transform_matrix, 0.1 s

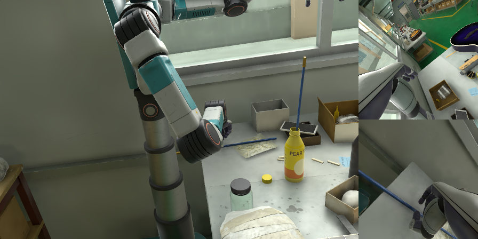R 248 46 21, 12 -8 -99, 10 99 -7, 5, tips 17 30 104, 18 66 105, 6 36 87, -9 32 78, -18 33 70. L 634 31 534, 0 0 -100, -100 0 0, 93, tips 15 10 122, 21 -103 119, 4 -105 123, -13 -106 119, -28 -102 98. Camera 146 -1129 751, -4 89 -45, 99 -2 -14
right matrix: -0.989 0.096 0.116 0.248 0.087 0.993 -0.084 0.046 -0.124 -0.073 -0.990 0.021; gripper: 0.005; thumb: 0.017 0.030 0.104; index: 0.018 0.066 0.105; middle: 0.006 0.036 0.087; ring: -0.009 0.032 0.078; little: -0.018 0.033 0.070
left matrix: 0.002 -1.000 -0.001 0.634 -1.000 -0.002 0.000 0.031 0.000 0.001 -1.000 0.534; gripper: 0.093; thumb: 0.015 0.010 0.122; index: 0.021 -0.103 0.119; middle: 0.004 -0.105 0.123; ring: -0.013 -0.106 0.119; little: -0.028 -0.102 0.098

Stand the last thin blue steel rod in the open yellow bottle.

right matrix: -0.989 0.089 0.116 0.248 0.080 0.994 -0.079 0.046 -0.123 -0.069 -0.990 0.017; gripper: 0.006; index: 0.017 0.066 0.105; little: -0.018 0.033 0.071
